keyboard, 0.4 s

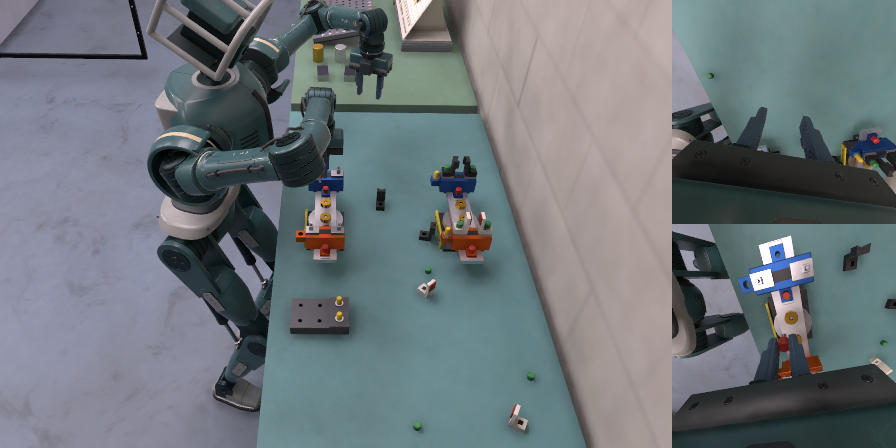R -26 922 1113, -1 100 -1, 100 1 1, 15. L 109 881 1426, 1 100 0, 91 -1 -41, 47. Base. Camera 1110, 1 70 71, 100 -2 0

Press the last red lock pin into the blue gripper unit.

R> d11 f16 w89 x14
